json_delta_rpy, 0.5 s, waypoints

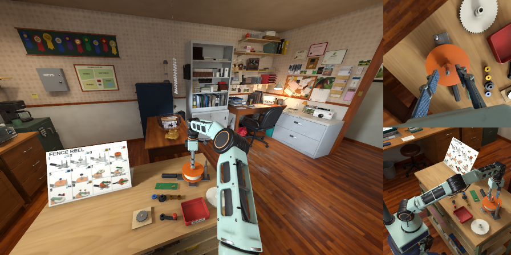R 642 -192 131, 0 0 -100, -91 42 0, 52. Camera 5 98 683, 84 -37 -39, -40 -92 0

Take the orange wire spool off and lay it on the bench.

{"arm": {"position": {"x": -0.2, "y": 0.6, "z": -27.8}}}
